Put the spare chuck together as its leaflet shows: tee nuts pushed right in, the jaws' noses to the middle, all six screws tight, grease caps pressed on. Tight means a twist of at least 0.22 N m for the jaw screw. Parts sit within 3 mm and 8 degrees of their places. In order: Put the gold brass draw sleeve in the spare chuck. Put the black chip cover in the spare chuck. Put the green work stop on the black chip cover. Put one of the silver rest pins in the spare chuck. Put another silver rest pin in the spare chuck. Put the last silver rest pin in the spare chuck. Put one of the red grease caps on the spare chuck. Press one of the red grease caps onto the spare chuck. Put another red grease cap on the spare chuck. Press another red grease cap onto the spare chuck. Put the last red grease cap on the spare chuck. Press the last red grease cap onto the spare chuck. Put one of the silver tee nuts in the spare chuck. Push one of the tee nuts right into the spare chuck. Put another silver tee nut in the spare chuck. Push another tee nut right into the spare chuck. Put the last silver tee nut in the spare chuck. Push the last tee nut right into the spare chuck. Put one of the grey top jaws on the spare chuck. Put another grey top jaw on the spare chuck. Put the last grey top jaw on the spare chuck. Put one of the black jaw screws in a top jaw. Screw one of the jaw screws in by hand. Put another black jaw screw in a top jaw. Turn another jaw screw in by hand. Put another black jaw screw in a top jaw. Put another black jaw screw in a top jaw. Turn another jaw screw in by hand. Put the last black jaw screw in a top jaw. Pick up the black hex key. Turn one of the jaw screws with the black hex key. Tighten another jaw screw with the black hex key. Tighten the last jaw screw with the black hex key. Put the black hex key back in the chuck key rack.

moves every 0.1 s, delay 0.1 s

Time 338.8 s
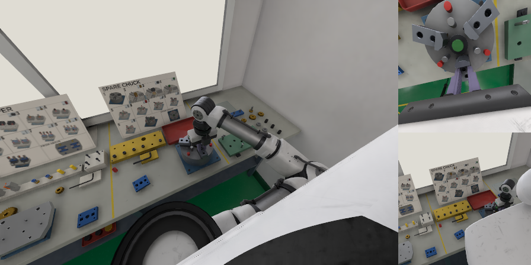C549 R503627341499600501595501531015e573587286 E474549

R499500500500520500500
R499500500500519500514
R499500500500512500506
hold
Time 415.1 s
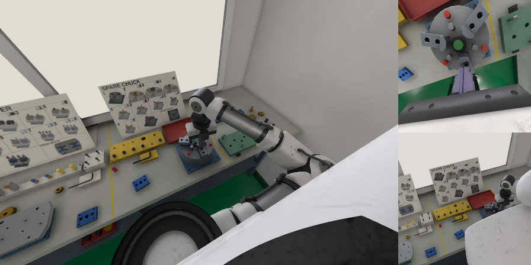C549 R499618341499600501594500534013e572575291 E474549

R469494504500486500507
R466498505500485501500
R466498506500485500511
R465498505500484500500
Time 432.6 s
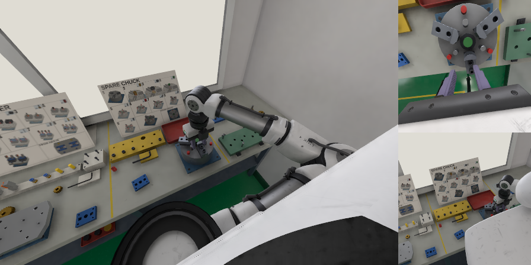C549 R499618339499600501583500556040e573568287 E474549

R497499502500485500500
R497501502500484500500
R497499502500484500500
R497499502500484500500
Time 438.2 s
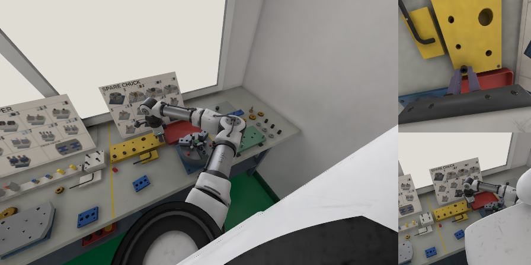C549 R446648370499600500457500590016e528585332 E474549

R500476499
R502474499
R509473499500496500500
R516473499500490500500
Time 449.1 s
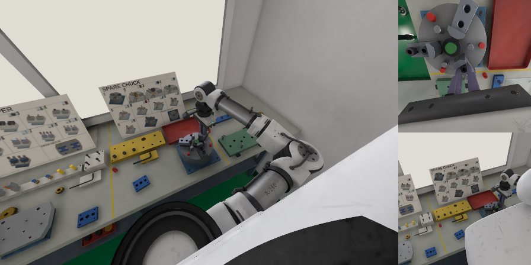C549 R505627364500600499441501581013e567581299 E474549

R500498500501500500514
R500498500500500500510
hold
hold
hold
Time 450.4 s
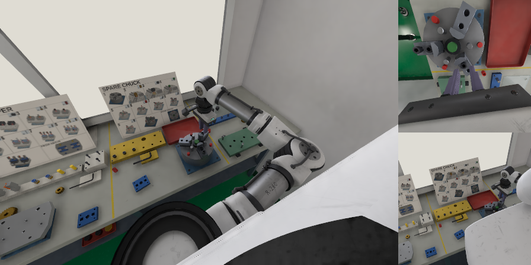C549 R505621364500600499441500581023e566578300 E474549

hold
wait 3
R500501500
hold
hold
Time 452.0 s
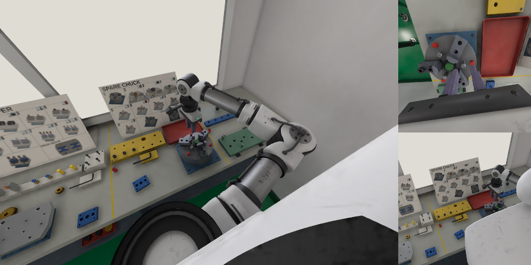C549 R485618362500600500442500581028e557572311 E474549

R457503495500501501500
R457503495
R457502494500501500500e473497523
R457504493500501500500
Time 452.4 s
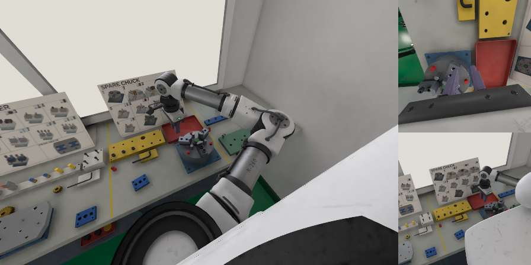C549 R467617360499600499443500582028e546569321 E474549

R457504494
R457506495e468501520
R458507496
R459509496500499500500
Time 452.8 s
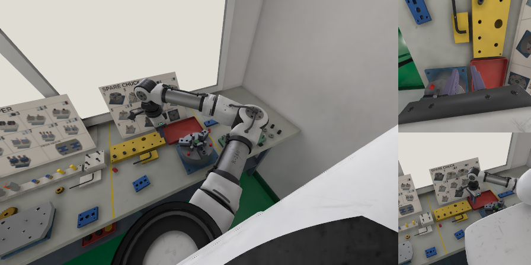C549 R447623357500600499444500583028e533572330 E474549

R459511496500498500500
R458513497500497500500e465503514
R459514497500497501500
R460514498501497501500
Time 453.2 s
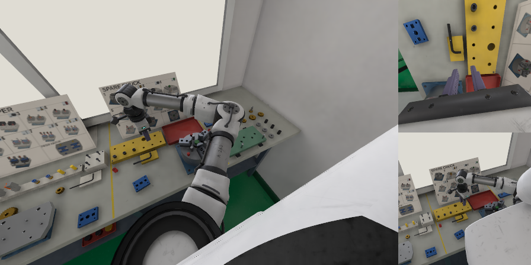C549 R429628356500600499441501581028e518574336 E474549

R462515498500497500500
R466517499500497500500
R474524499e476509504
R482530499
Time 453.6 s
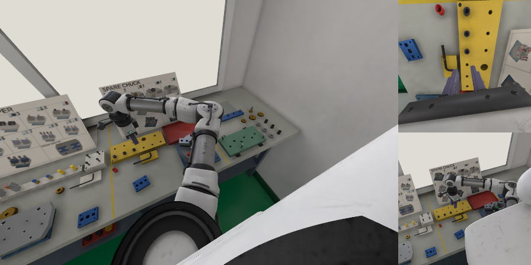C549 R416634355500600499438501579028e505578339 E474549

R491526499
R497517499
R500507499
R500502500
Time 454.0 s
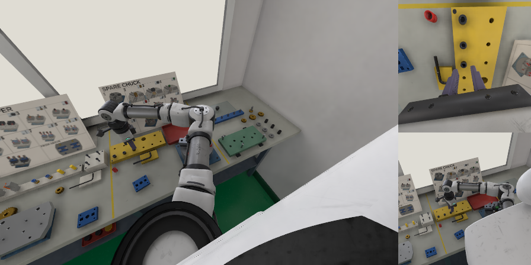C549 R413643355500600499438500579028e502581339 E474549

hold
R500500500500499500500
hold
hold
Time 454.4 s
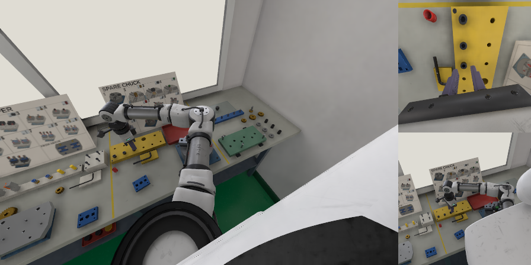C549 R413643355499600499437500578028e502581339 E474549

R500507500500500500503
R501513500
R501514499500501500500
R500510500
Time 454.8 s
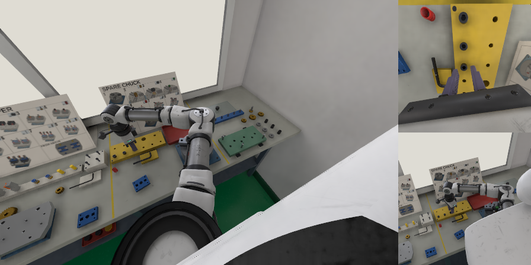C549 R413647355499600499438500578028e502583339 E474549

R500506500500500500503
R500504500500500500495
hold
hold
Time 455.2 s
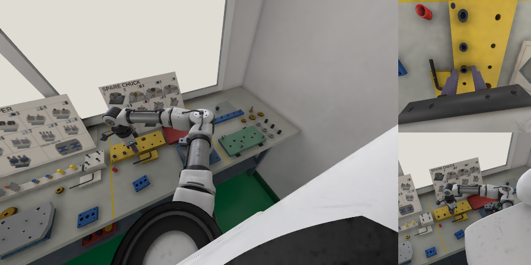C549 R413649355499600499438500579031e502585339 E474549

R500500500500500500470
hold
hold
hold
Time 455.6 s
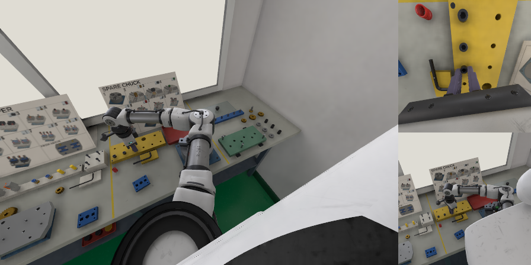C549 R413649355499600499438500579015e502585339 E474549

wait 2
R500498500
R500495500
R500488500e501490501
R500481500
R501476500
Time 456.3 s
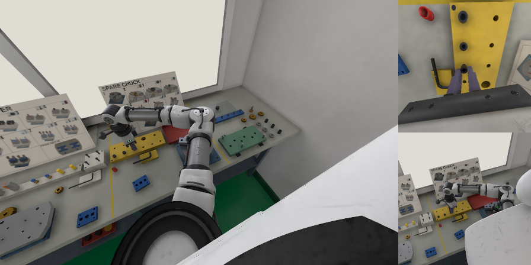C549 R413643355499600499438500579015e502580339 E474549

R503473500500499500500
R513473501500495500500
R524473503500491500500e523485497
R533474503500489500500
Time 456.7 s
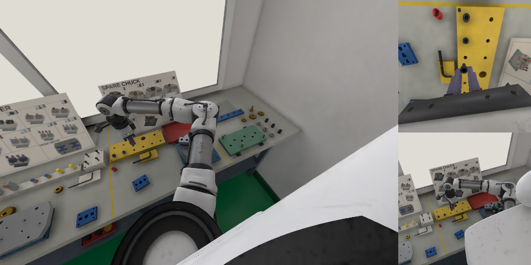C549 R418633355499600500433500574015e508576338 E474549

R538475504500487500500
R540477504500486500500
R540476505499486500500e534488489
R540479505499486499500
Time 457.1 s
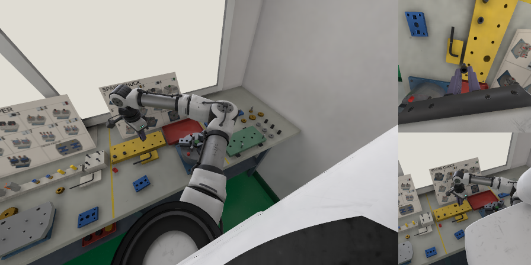C549 R435623357499600499420499560015e523572334 E474549

R541482506500485499500
R542488507500485500500
R544493508500484500500e533499482
R544495509500484500500
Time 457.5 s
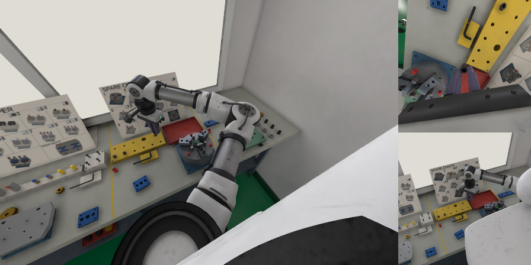C549 R452617359499600499408499540015e537570327 E474549

R544495509500484499500
R544495508500484499500e528500481
R544497508500484500500
R544497508500484500500
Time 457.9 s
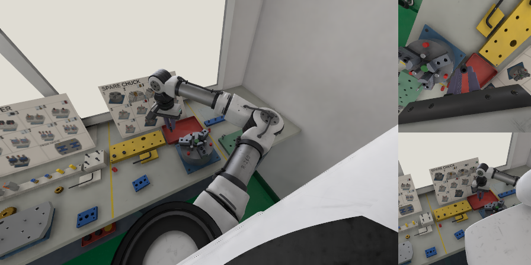C549 R471615363500600499402500518015e549571319 E474549

R543497508500484500500e523501479
R543496508500484500500
R543495508500484499500e520497480
R544495509500484499500e519485478
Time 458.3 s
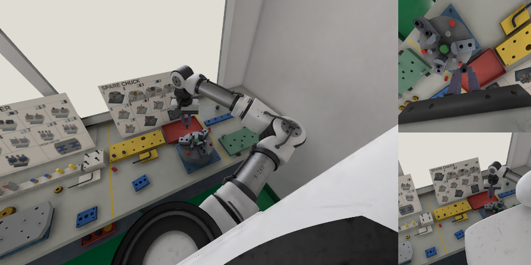C549 R490613366500600499400500494015e558571310 E474549

R543497508500485500500e517484478
R537502507500487500500
R529506506500489500500
R517516504500493500500
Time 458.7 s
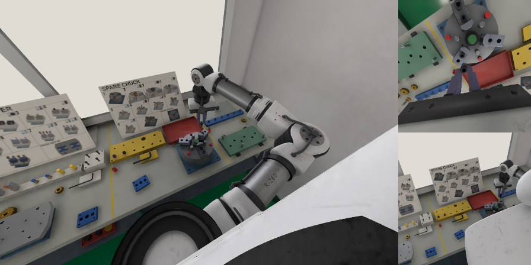C549 R505614369500600499403500475015e564569302 E474549

R507522501e504510496
R501519500
R500512500
hold
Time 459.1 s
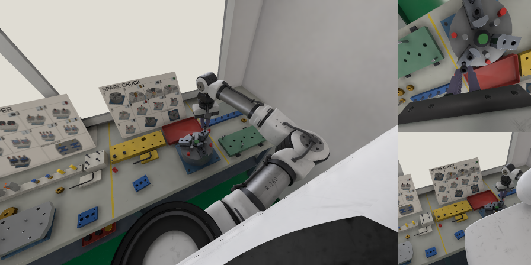C549 R507622369500600499404500473015e565573301 E474549

R500502500
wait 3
R501500499
R501502499
R500505500
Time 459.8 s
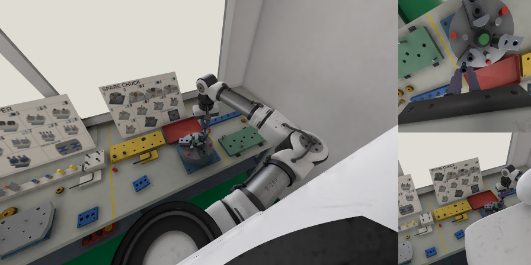C549 R508622369500600499404500473015e566573301 E474549

R499506501
R500505501
R500503500
hold
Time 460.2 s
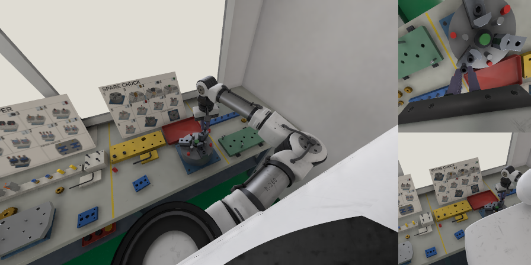C549 R508624369500600499404500473015e566575301 E474549

hold
hold
R500503500
R500506500
R500507500
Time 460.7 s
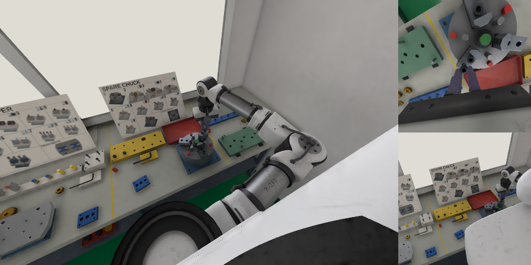C549 R507625369500600499404500473015e566575301 E474549

R500505500
R501504500
R501504500500501500500
R501503500500508500500
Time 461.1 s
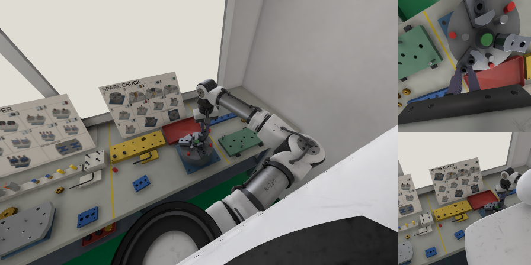C549 R508627369500600499404500473015e566576301 E474549

R501503500500515500500
R501503500500519500500
R501503500500520500500
R501503500500521500500
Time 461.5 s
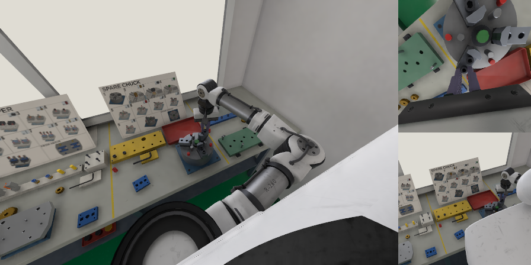C549 R508627369500600500400500494015e566577301 E474549

R501503500500521500500
R501503500500520500500
R501503500500520500500
R501503500500520500500
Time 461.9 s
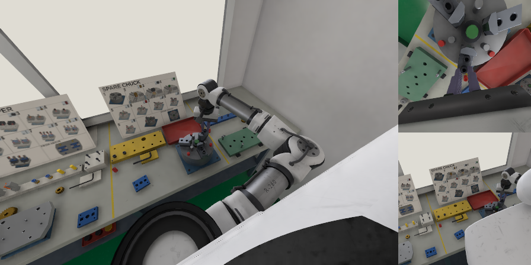C549 R508627369499600500404500526015e566578301 E474549

R501503499500520500500
R501503499500521500500
R501503499499521500500
R501503500499520500500
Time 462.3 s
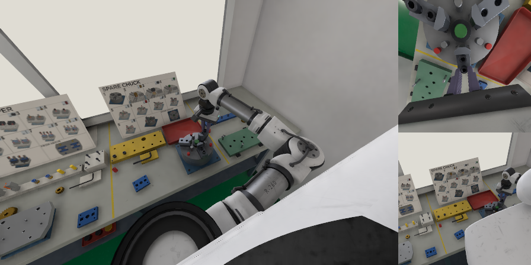C549 R508627369499600500414499550015e566579300 E474549

R501503500500520500500
R501503499500520500500
R501503499500520500500
R501503499499520499500
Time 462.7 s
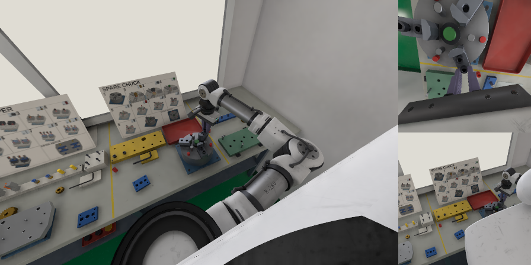C549 R508627369499600500431499573015e566580300 E474549

R501503499499521499500
R501503499500521500500
R500503499500520500500
R500503499500520500500
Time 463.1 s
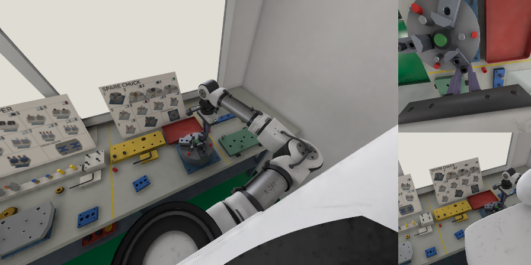C549 R509627369499600500455499589015e566580300 E474549

R500503499499520500500
R500503499500520500500
R500503499500519500500
R500503499500513500500
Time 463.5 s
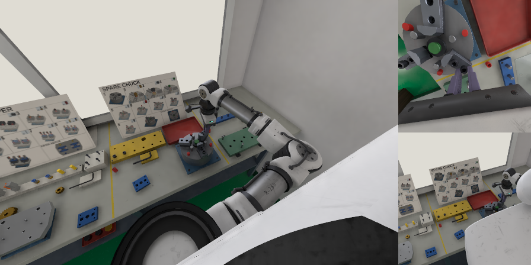C549 R509627369499600500482500598015e567581300 E474549

hold
hold
R500500500
R500497500
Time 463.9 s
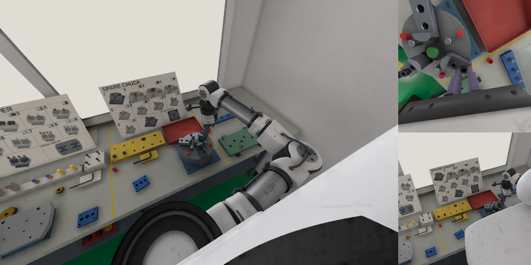C549 R509627369499600500490500599015e567582299 E474549

hold
R500497500
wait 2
R500497500500500500514
R500497500500500500508
hold
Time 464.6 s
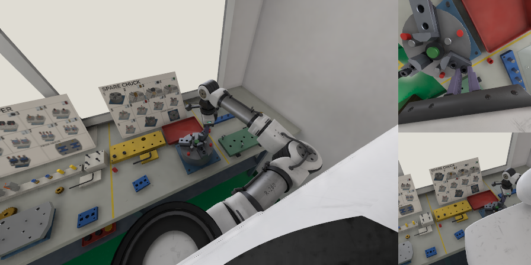C549 R509627368499600500490500599017e566581300 E474549

hold
hold
hold
R500499500
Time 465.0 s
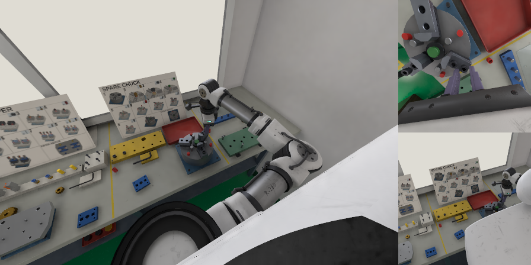C549 R509626369499600500490500599023e566581300 E474549

R500496500
R500491500
R500486500e502465498
R500487500
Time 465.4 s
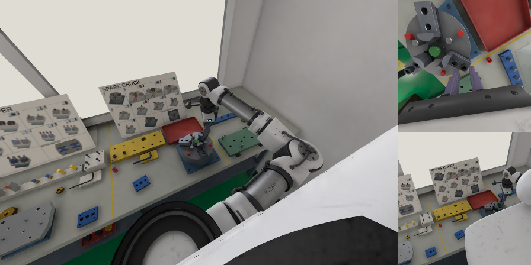C549 R508623368499600500490500599023e567576299 E474549

R500492499
hold
hold
hold
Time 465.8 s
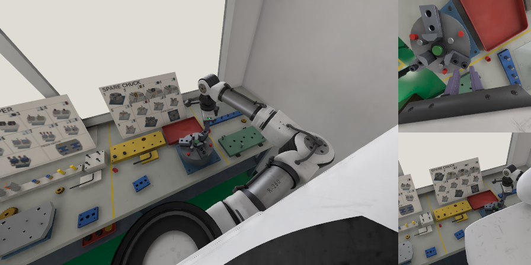C549 R508622368499600500490500599023e567572299 E474549

R495494498500500500505
R487489496
R476491494500499500500
R467497491500498500500e490496513
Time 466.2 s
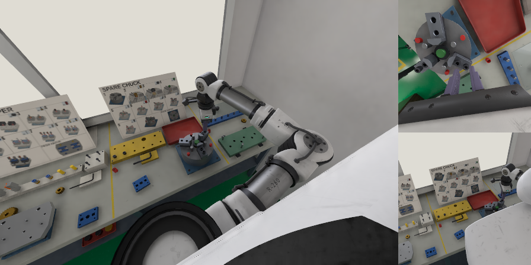C549 R503619367499600500489500599027e565571301 E474549

R460501489500498500500
R456503488500498500500
R455502488500498500500e482498521
R455502488500498500500
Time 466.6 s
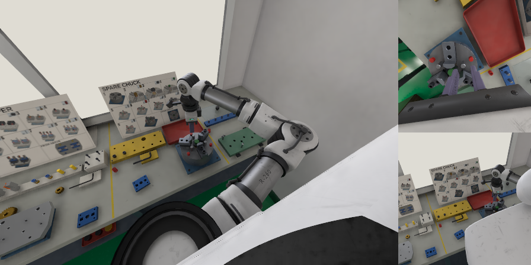C549 R485619362500600500486500599028e559569309 E474549

R455502488500498501500
R454503487499498501500e476499523
R455503487500498500500
R455502487500498500500
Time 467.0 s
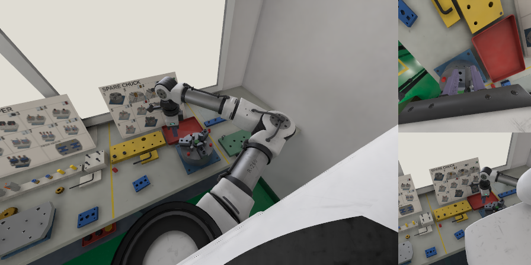C549 R466620357499600500484500599028e549569319 E474549

R455503488500498500500e470499522
R455503488500498500500
R455505489500498501500
R454506491500498501500e464501519
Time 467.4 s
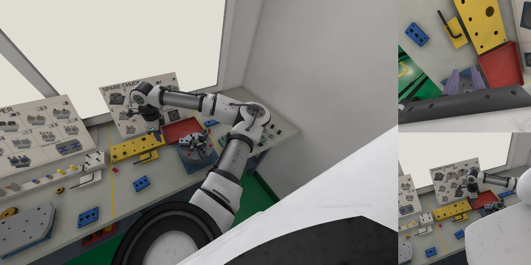C549 R447622352499600500481500598028e535569328 E474549

R455509493500498500500
R455510495500498500500
R454511497e459504514
R454512497500499501500
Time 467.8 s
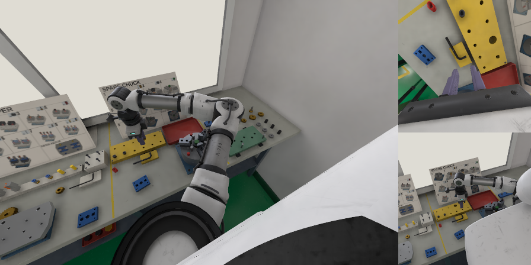C549 R428625350499600500478500598028e518569336 E474549

R454512497500498500500
R455511498500498500500e457504508
R457513498
R461515498501499501500
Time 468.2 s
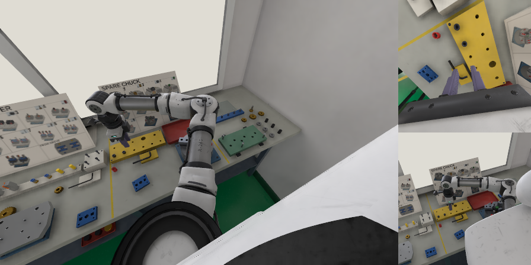C549 R409629349500600499476501597028e499571339 E474549

R468523498
R477529499500499501500e478513500
R489526499500499500500
R497517500
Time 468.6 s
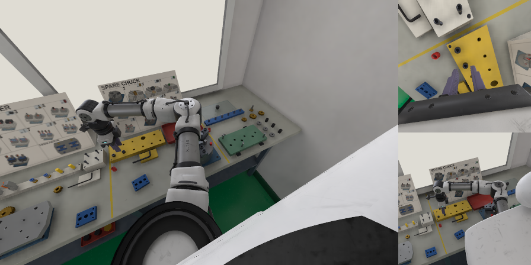C549 R399637348500600499475501597028e490573340 E474549

R500507500
hold
hold
R500508501500500500503
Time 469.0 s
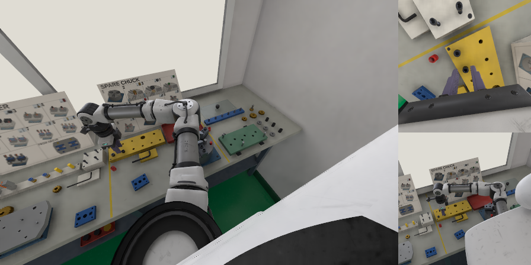C549 R399639348499600500475500597028e490575340 E474549

R501514501
R501515501
R500511500
R499507500500500500503
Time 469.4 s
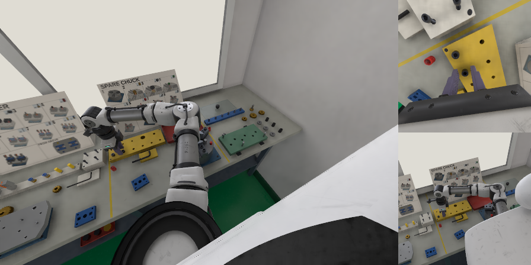C549 R399645349499600500475500597031e489578340 E474549

R499505500500500500495
hold
hold
R500500500500500500469
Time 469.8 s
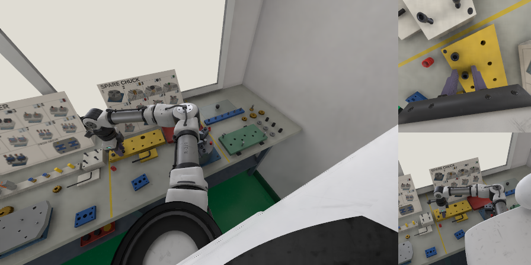C549 R399646349499600500475500597027e489579340 E474549

hold
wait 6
R500499500
hold
hold
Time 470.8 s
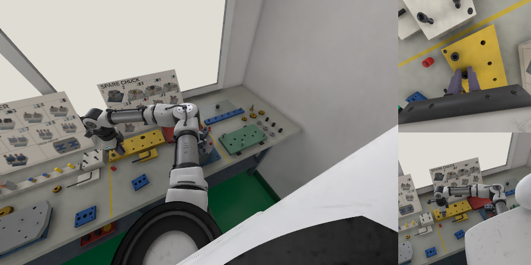C549 R399646349499600499475500597015e489579340 E474549

hold
R500498500
R500495500
R500489500
R500484500
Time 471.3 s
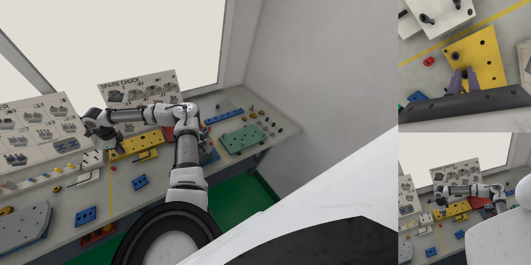C549 R399644349499600499475500597015e489578340 E474549

R501479500e502487500
R503475501
R509473501
R518475501500500500500
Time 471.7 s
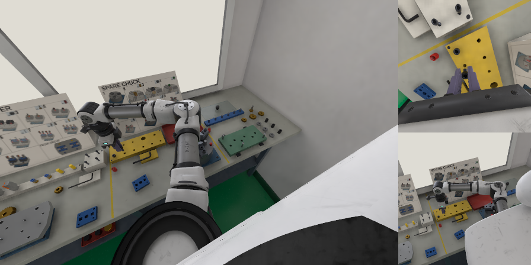C549 R401636349499600500475500597015e491575340 E474549

R527474503e528485498
R535475503500499500500
R539476503
R539476503e537487493
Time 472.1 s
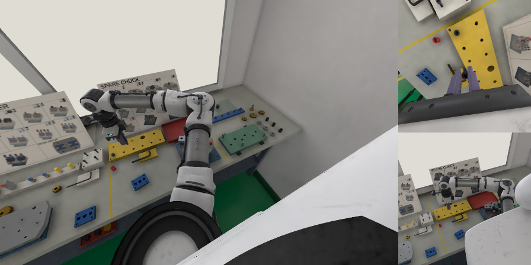C549 R416622350499600500474499597015e505567338 E474549

R540478502
R541480502499499499500
R542485502e538493488
R543491503
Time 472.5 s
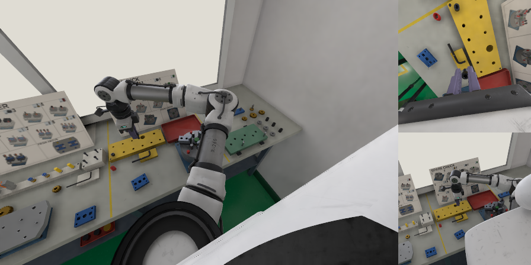C549 R431615351499600500473500596015e521563334 E474549

R545494503500500500500
R545495502500499500500e540500482
R545494502
R545494502
